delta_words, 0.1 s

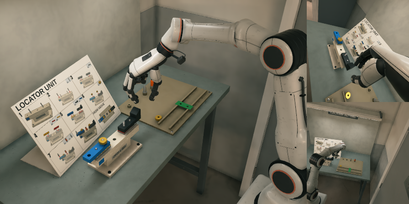R -35 707 1021, 0 100 0, -99 0 -12, 40, tips 22 36 177, 34 97 178, 9 98 178, -14 57 94, -30 55 85. Camera 882, 0 58 81, 100 0 0

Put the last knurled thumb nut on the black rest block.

R right 21 down 22 away 27 ccw 9 open 1t500500500i500500500m500500500r500500499l500500500
